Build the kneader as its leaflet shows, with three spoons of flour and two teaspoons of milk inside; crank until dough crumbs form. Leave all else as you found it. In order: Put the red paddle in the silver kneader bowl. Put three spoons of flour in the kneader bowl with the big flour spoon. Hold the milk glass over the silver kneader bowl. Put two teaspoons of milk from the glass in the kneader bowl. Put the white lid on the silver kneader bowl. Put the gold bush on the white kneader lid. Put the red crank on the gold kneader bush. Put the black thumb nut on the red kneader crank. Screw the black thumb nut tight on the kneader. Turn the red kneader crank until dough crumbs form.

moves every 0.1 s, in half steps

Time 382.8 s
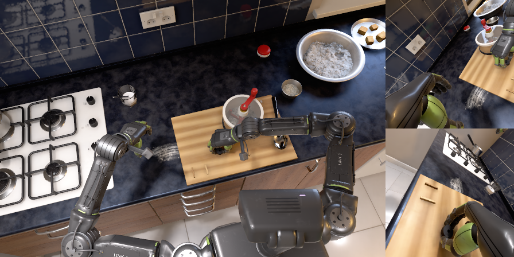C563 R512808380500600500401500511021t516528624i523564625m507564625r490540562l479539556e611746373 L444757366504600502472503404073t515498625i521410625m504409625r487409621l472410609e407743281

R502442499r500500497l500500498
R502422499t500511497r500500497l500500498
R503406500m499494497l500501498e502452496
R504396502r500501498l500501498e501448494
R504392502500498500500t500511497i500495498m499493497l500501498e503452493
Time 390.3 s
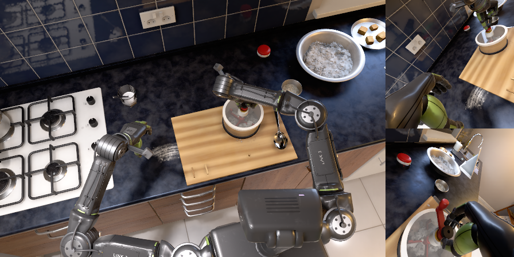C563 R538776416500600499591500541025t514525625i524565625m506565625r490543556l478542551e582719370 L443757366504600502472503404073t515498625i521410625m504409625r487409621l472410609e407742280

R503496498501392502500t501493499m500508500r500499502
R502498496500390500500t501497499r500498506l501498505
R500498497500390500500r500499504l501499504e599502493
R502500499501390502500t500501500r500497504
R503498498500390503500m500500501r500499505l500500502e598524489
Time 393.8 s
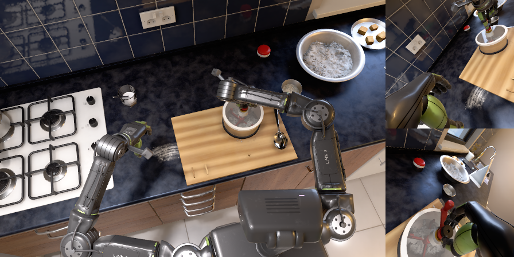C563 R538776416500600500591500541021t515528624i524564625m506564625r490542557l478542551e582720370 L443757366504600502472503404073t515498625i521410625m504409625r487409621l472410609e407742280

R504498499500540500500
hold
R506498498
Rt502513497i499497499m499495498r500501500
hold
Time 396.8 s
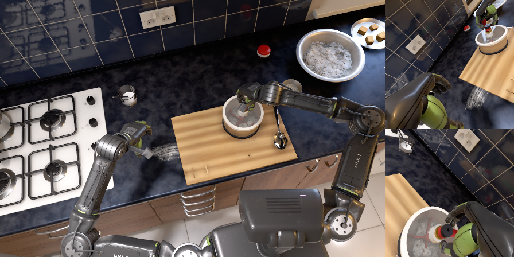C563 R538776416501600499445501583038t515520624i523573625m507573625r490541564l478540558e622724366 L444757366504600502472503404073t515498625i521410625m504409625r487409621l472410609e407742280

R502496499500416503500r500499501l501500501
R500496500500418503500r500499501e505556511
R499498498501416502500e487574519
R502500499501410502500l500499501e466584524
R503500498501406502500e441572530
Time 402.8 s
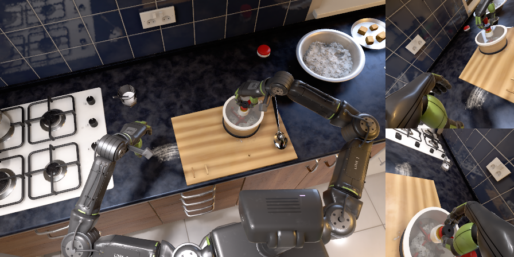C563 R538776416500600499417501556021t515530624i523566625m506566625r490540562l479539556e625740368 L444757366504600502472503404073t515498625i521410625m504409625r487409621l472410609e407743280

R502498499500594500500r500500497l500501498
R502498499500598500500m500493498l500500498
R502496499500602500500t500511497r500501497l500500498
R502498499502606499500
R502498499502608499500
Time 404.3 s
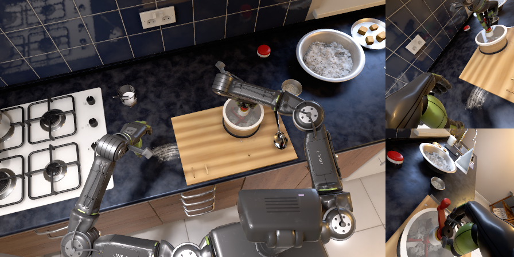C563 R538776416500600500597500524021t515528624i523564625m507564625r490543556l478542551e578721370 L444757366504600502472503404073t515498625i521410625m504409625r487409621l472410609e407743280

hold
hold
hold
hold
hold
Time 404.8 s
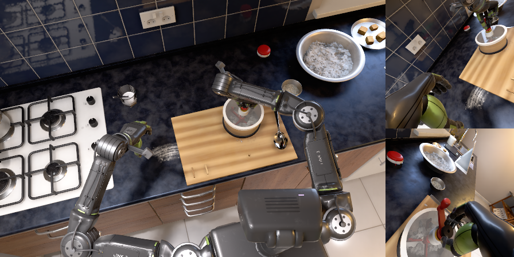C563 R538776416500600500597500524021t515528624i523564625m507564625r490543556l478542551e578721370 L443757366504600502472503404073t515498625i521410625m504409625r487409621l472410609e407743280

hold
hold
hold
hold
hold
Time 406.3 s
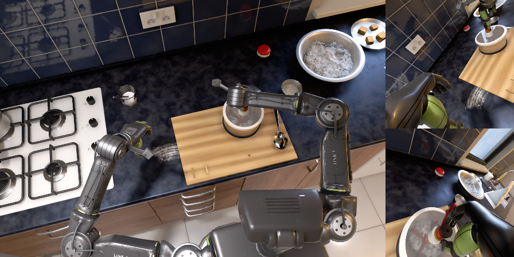C563 R539776416500600499555500583036t515521624i524572625m507572625r490542558l478541552e596716369 L444757366504600502472503404073t515498625i521410625m504409625r487409621l472410609e407743280

R500498500501390502500t500499500r500499506l500500504e602508491
R502498499501390502500l500500502
R503496498500392503500r500499505l500500502
R503498498500400503500r500500502e568532488
R502498499501410502500r500500502l500500502
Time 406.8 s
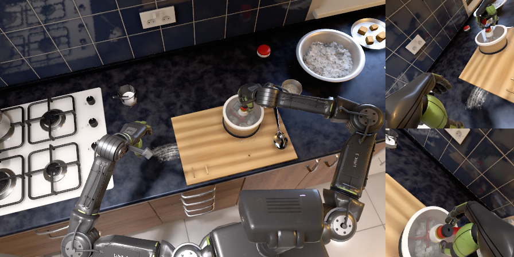C563 R538776416501600499458501591038t515520624i524573626m507573626r490540565l478540557e620722366 L444757366504600502472503404073t515498625i521410625m504409625r487409621l472410609e407743280

R500496500501416502500
R500496500500418503500
R503498500500418503500l501500501e505556511
R503498500500416503500e485574520
R503498500501412502500e464582526
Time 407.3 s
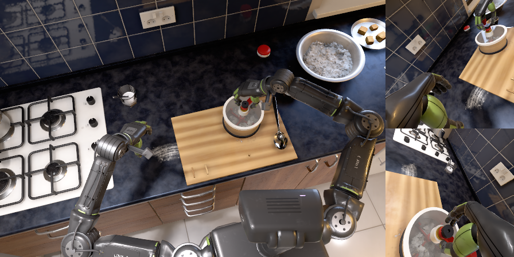C563 R538776416500600500406500534038t515520624i524573626m507573626r490540566l479540559e623735368 L444757366504600502472503404073t515498625i521410625m504409625r487409621l472410609e407743280

R502500499500406500500l500499501e435566529
R503502498500398500500
R502500496500410500500t500510500i500489500m500490500
R500494497501452502500t500512500i500488500m500488500
R500496497502506499500t500503500i500498500m500498500
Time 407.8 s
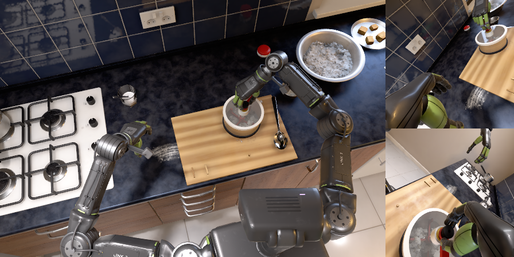C563 R538776416499600499408499460023t515527625i524564626m507566626r490540566l478539560e607744374 L443757366504600502472503404073t515498625i521410625m504409625r487409621l472410609e407742280

R504498499500560497500t501505499i500498499m500498499r500500499l501500499
R506498498500592500500t501511497i499496498m499495497r500500497l501500497
R503498498500598500500t501514496i499492498m499492497e573484478
R502498499500594500500r500500497l501500497 Le501504504
R502498499501592502500i499492498m500491497r500500497l501500497
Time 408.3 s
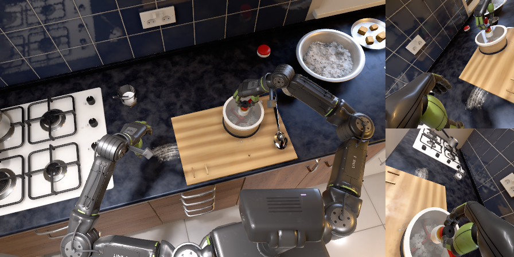C563 R538777416500600499405501532020t515530624i524564625m506567625r490540563l479539556e623742369 L444757366504600502473503404073t515498625i521410625m504409625r487409621l472410609e407742280

R502498499503592500500r500500497e517468490
R504498499502594499500r500500497l500500498
R504498499500596500500r500500497l500500498e474480509
R504498499500600500500
R504498499500606500500
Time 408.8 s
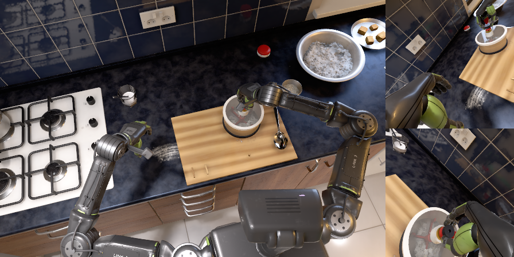C563 R538777416499600499466501594020t515530624i524563625m507566625r491540558l479539553e620736369 L443757366504600502472503404073t515498625i521410625m504409625r487409621l472410609e407742280

R506498498499608498500r499501498l500501499e416476521
R506498498499608498500
R506498498500610497500e398474512
R505500497500608497500t499508498i499495499m500494498r500501499l500501499e397454500
R507498495499608498500t498510498r500502499e396442488
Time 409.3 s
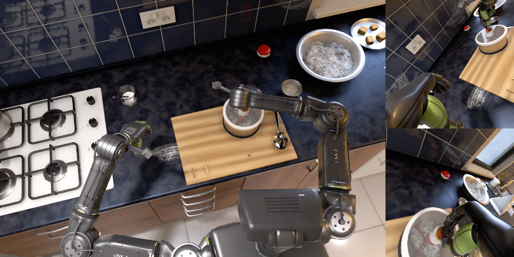C563 R538777416499600500563501577020t516529624i524563625m507565625r490541557l479540552e596728373 L443757366504600502472503404073t515498625i521410625m504409625r487409621l472410609e407742280

R508498497499608498500t498511497i498494498m499493497l500501499e392446479
R508498497499594498500t499507498i499496499m499496499e407470480
R505498497500552500500t500502500i500499500m500499500r500499500l500500501e446492490
R504498495500500500500t500499500i501502500m501502500l500499501e490484493
R504498495498444501500t500497500i500504500m501504500e535470494
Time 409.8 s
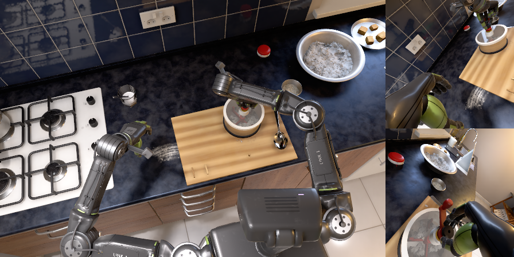C563 R538776416500600500596500528023t517527625i525564626m507566626r490542556l478541551e579719369 L443757366504600502472503404073t515498625i521410625m504409625r487409621l472410609e407742280

R502498496498404501500t500493500i500510500m500508500r500499502l501499501
R502500496498390501500t499492500i499509500m500506500r500498503l500500503
R500500497498388501500t499496500i499505500m499503500r500499506l501499503
R502500499500390503500r500500504l501499506
R502498499500390503500r500500503l501499504e602516491
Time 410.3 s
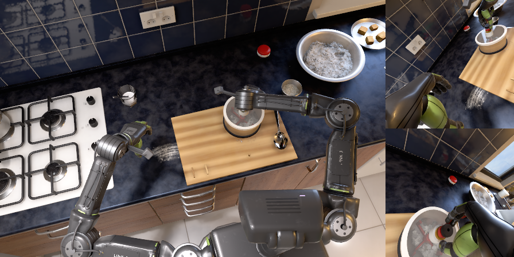C563 R539777416500600499531501595038t516520624i524573626m506573626r490540562l479539556e604716368 L444757366504600502472503404073t515498625i521410625m504409625r487409621l472410609e407742280

R500498497501390502500r500500502l500500504
R500498497501394502500r500500502e582530488
R503498498500404503500r500500502
R502496499500412503500r500500502
R502498499500416503500
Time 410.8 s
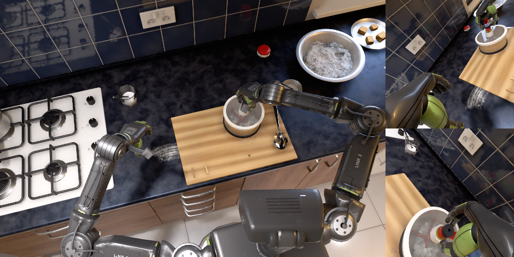C563 R538777416501600500440501580038t515520624i523573626m506573626r490540565l478539560e623724365 L444757366504600502472503404073t515498625i521410625m504409625r487409621l472410609e407742280

R503498500500418503500
R503498500500418503500e498556514
R502498499501414502500e479576522
R502498499501410502500e457580529
R504500499498404501500 Le501502504
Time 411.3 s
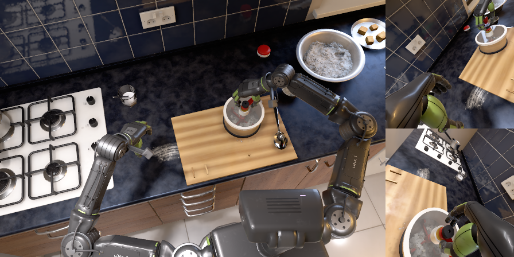C563 R539776416500600500401500512038t515520624i523573626m506573626r490540566l478539560e620741370 L444757366504600502472503404073t515498625i521410625m504409625r487409621l472410609e407742280

R503500498500396500500t500501500i500498500m500498500
R499500496501420502500t500512500i500487500m500488500
R498492497i500488500
Rt500503499i500498499m500498499
Rt500505498i500500499m500498498r500501499l500500499
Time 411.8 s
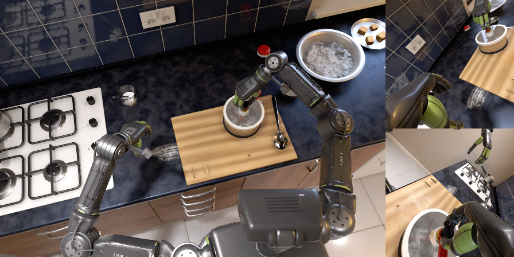C563 R538776416499600500408499460023t515527625i524564626m506565626r490540566l478539560e607744374 L443757366504600502472503404073t515498625i521410625m504409625r487409621l472410609e407743280

Rt501511496i499498498m500496497r500500497l501500497
Rt500508498
Rt500508498i499496499m500495498r500500497l501501497
Rt500507499r500500497l501500498
Rr500500497l500500498
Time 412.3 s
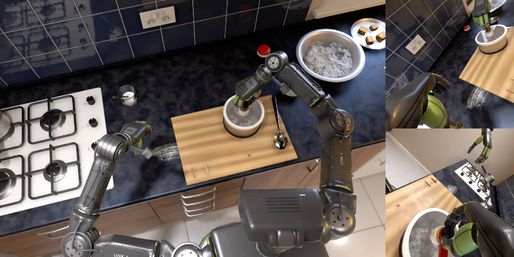C563 R538777416499600500408499460021t516528624i523564625m506566625r490540562l479540556e607744374 L444757366504600502472503404073t515498625i521410625m504409625r487409621l472410609e407743280

R500494497r500500497l500500498
hold
Rt500509498m500494499r500501497l500501498
hold
hold
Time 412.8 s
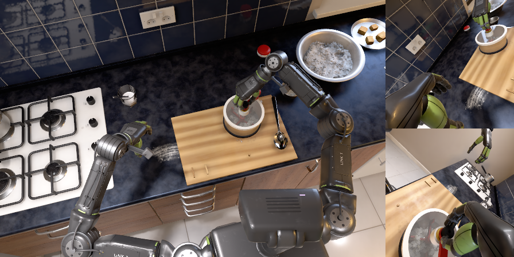C563 R538776416500600500408499460021t515528624i523564625m506566626r490541557l479541553e607743374 L444757366504600502472503404073t515498625i521410625m504409625r487409621l472410609e407743280

Rm500494498r499501499l500501498
R503496498500514500500
R502496499499554498500e552494487
R503498498500590500500r500502499
R503496498501598502500t501510497i500496499
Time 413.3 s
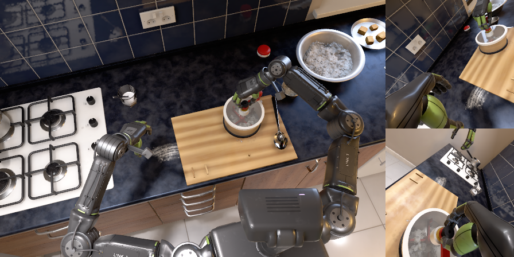C563 R538776416501600500400501496021t515528624i523563625m507565626r490542556l478542551e617742371 L443757366504600502472503404073t515498625i521410625m504409625r487409621l472410609e407743280

R502496496501594502500t501512497m499493497
R500496497500588500500t502513497i500495499m499492497
R499498498500588500500e515464490
R500498497500588500500
R500496497500590500500e482486506
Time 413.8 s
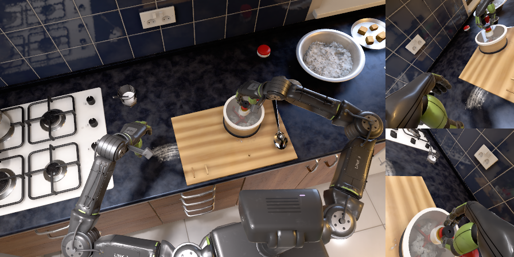C563 R538776416500600500431501573020t515529624i524563625m506566626r490543556l478542551e625735367 L444757366504600501472503404073t515498625i521410625m504409625r487409621l472410609e407743280

R502496499500592500500
R502498499500598500500
R503496498500604500500
R503496498500608500500e411470517
R504498499499610498500
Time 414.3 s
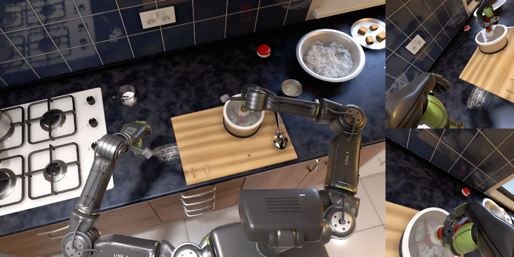C563 R538776416499600500519500598020t516530624i524563625m506566626r490543556l478542551e609730372 L443757366504600502472503404073t515498625i521410625m504409625r487409621l472410609e407743280

R503498498499610498500e396470506
R504498495499608498500t499507498i499497499m500494498e394450492
R505498497499608498500t499509497i499496498m500493497e392452484
R505496497500604500500t499508498i499496499m500494498e398474482
R504496495500568500500t499503499i500499500m500498499
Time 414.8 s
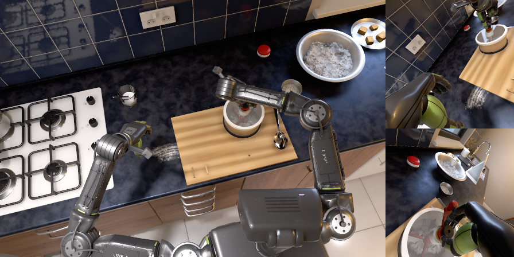C563 R538776416500600500594500535020t517529624i524563625m506565626r490543556l478542551e581721370 L443757366504600502472503404073t515498625i521410625m504409625r487409621l472410609e407743280

Rt500499500i500501500m500501500
R507498495498466501500t500497500i500503500m500503500
R505500497498416501500t500496500i500505500m500505500e566472499
R503500498500392503500t499493500i500509500m500507500r500499502l500499501
R503498498501388502500t499494500i499506500m500505500r500498506l500498505
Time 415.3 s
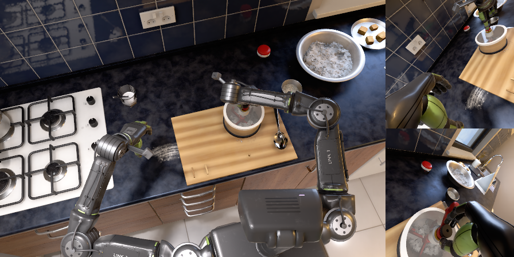C563 R539776416500600500573500569032t517524624i524570625m506571626r490543556l478541551e591717370 L444757366504600502472503404073t515498625i521410625m504409625r487409621l472410609e407743280

R502500499500390500500t499497500r500499504l500499504e599498493
R500500497498390501500t499499500r500497504l501499506
R500498497500390503500r500498504e601520487
R502498496500390503500l501499504
R503496498501398502500l500500502
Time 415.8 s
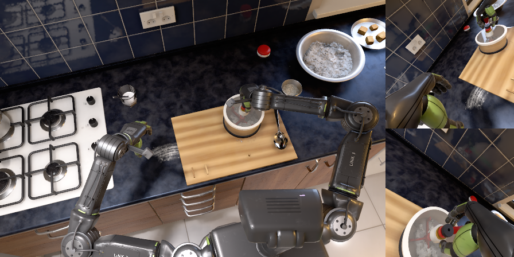C563 R538776416501600499477501597038t515520624i523573625m506574626r490539564l479539559e617720366 L444757366504600502472503404073t515498625i521410625m504409625r487409621l472410609e407743280

R502498499501410502500r500501502l500500501e549532492
R502498499500416503500
R503498500500418503500
R501498502500420503500
R501498502500416503500e485572520
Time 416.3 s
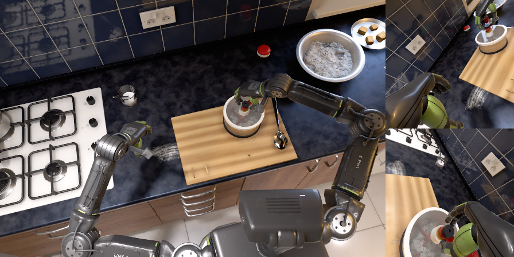C563 R538776416501600500414501550038t515520624i523573625m506574626r490540566l479539559e625730366 L444757366504600502472503404073t515498625i521410625m504409625r487409621l472410609e407743280

R502498499501408502500e465590527
R504500499500402500500e437574528
R503500498500398500500 Le500502500
R501500494500410500500t500509500i500491500m500490499
R499492498501452502500t500512500i500489500m500487499
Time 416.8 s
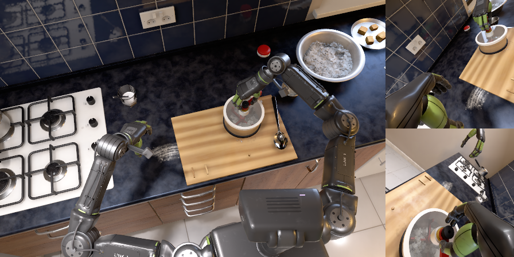C563 R538776416499600500406499465034t515522624i523571625m506571626r490540566l479539560e609743373 L444756366504600502472503404073t515498625i521410625m504409625r487409621l472410609e407742280

R502500499499504498500t500508500i500492500m500492500
R504498499500560497500t500502499i500501500m500501499
R506498498502594499500t501508497i500501499m500498498r500500497l500500498
R505498497500600500500t501512496i499498498m500495497l501500497
R502496499501596502500t501510497r500500497
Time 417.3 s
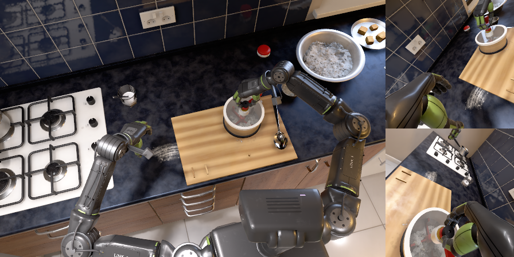C563 R539776416501600499401501517021t515530623i523565624m506567625r490540563l479539558e621743370 L444757366504600502472503404073t515498625i521410625m504409625r487409621l472410609e407743280

R500496500501592502500t501510498i499495499m500491497r500500497l501501497
R500496497501588502500r500500497
R502498499500590500500r500500497l500500498
R502498499500596500500m499491497r500501497l500500498
R502498499500600500500l500500498
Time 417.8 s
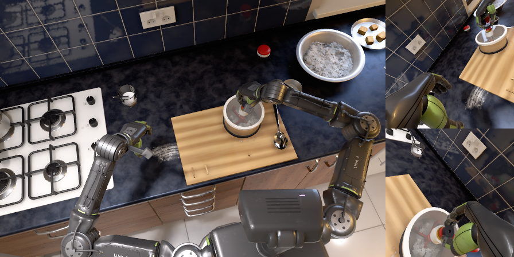C563 R538776416500600500449501586020t516531624i523564625m507567625r490540559l479540554e623737368 L443757366504600502472503404073t515498625i521410625m504409625r487409621l472410609e407743280

R504498499500604500500
R504498499500608500500t499509497r500501498l500501498
R504498499500610500500e405482519
R506498498499608498500t498505498i500497499m500494498e402472511
R505498497499608498500r499501499l500501499e398452499
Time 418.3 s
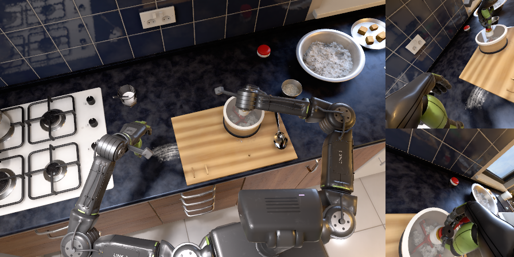C563 R538776416499600499546501589020t517530624i523564625m506566625r490542556l478541551e601731373 L443757366504600502472503404073t515498625i521410625m504409625r487409621l472410609e407743280

R507498495499608498500t498508498m500494498e396442488
R507498495499608498500t498509498m500493498r499501499e392446479
R505498494499592498500t498511497i499496499e408474482
R504496495500550500500r500501500e450496492
Rt498512497m499492497
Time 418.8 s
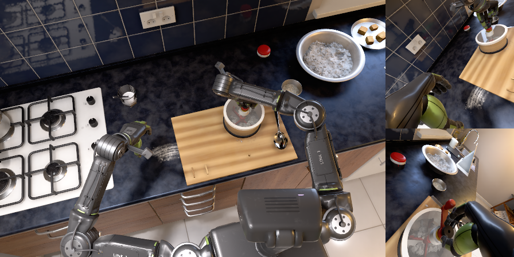C563 R538776416500600500597500525020t516529624i524564624m507566625r490543556l478542551e579721370 L443757366504600502472503404073t515498625i521410625m504409625r487409621l472410609e407742280

hold
hold
hold
hold
hold
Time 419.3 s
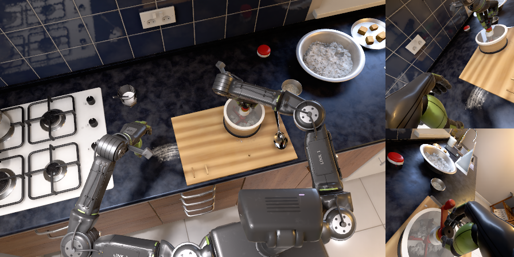C563 R539776416500600500597500525020t516529624i523563624m506565625r490543556l478542551e579721370 L443757366504600502472503404073t515498625i521410625m504409625r487409621l472410609e407742280

hold
hold
hold
hold
hold
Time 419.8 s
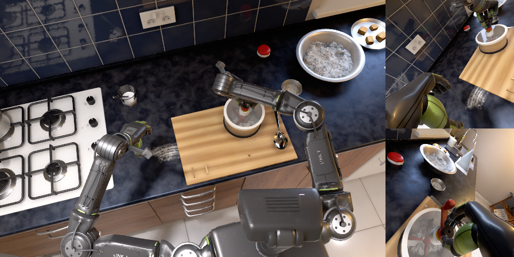C563 R539776416500600500597500525020t516529624i523563624m506565625r490543556l478542551e579721370 L443757366504600502472503404073t515498625i521410625m504409625r487409621l472410609e407742280

hold
Rt497512497
hold
hold
hold
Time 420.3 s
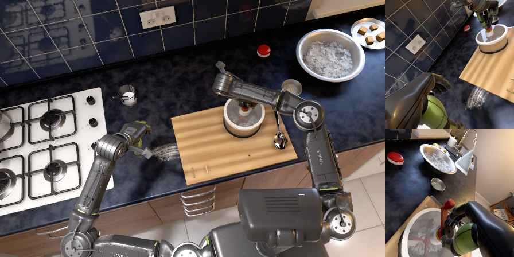C563 R539776416500600500597500525020t516529624i523563624m506565625r490543556l478542551e579721370 L443757366504600502472503404073t515498625i521410625m504409625r487409621l472410609e407742280

hold
hold
hold
hold
hold
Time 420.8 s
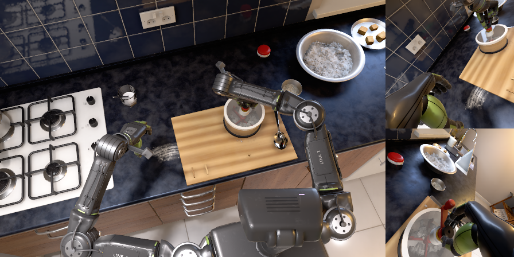C563 R539776416500600500597500525020t516529624i523563624m506565625r490543556l478542551e579721370 L443757366504600502472503404073t515498625i521410625m504409625r487409621l472410609e407742280

hold
hold
hold
R502500496498500501500t498508498i500498500m500494498
R502500496498496501500t499502500i500499500m500498500
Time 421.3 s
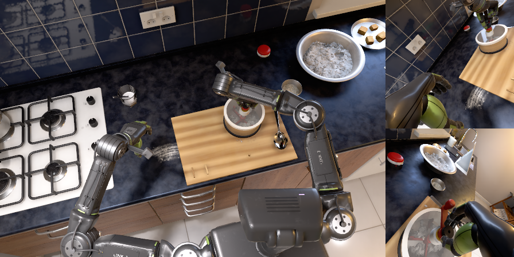C563 R539776416500600500597500524020t516529624i524564625m506565625r490543556l478542551e579721370 L443757366504600502472503404073t515498625i521410625m504409625r487409621l472410609e407742280

R502500496498456501500t500499500i500501500m500501500
R504500495498412501500t500497500i500503500m500503500
R504500495498392501500t499494500i500506500m500505500e589476498
R503500498500388503500t499492500i500508500m500507500r500499502l500499501 L508498501503502500500t500496500i500504500m500504500r500504500l500501501
R502498499500388503500t499495500m500504500r500498506l501498505 L527504517510512493500
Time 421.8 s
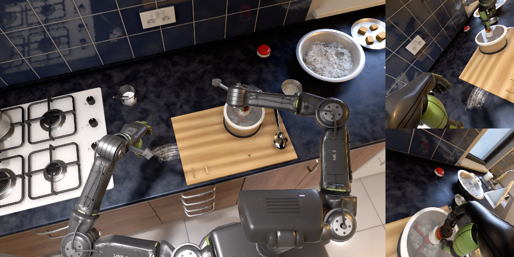C563 R539776416500600500556500583033t516523624i524570625m506571626r490543556l478541551e597716369 L444757366505600502472504404071t515497625i521411625m504410625r487410621l472410609e407743280

R499498498498388501500i500503501r500499504l500499504e601510489 L548510537517524483500t500496500i500506500m500505500r500505500l500506501
R500498497500388500500r500499506l500500504 L559512544522530479500t500496500i500505500m500505500r500505500l500504500
R502498496501390502500r500499505l501499504e590526485 L559514541524530478500t500491500i500506500m500505500r500505500l500503500
R502498496500400503500 L554512538520526480500t500491500i500505500m500505500r500505500l500503499
R503496498500410503500l501499503 L548508532520524483500t500497500i500505500m500505500r500505500l500504500
